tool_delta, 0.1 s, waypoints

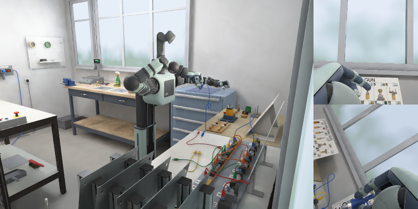R 265 220 1298, 47 88 -11, 88 -46 4, 0, tips 5 30 104, 19 46 106, 5 38 53, -8 36 47. L 574 316 1775, 4 41 -91, -88 45 16, 16, tips 13 -19 104, 13 -60 105, 5 -36 62, -8 -33 56. Base. Camera 632, 0 25 97, 100 1 0

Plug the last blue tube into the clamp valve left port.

R506512524505492497500t507510498i497491497m500499500r500499500 L500500500500500500501t500500500i500500500m500500500r500500500 B500500500
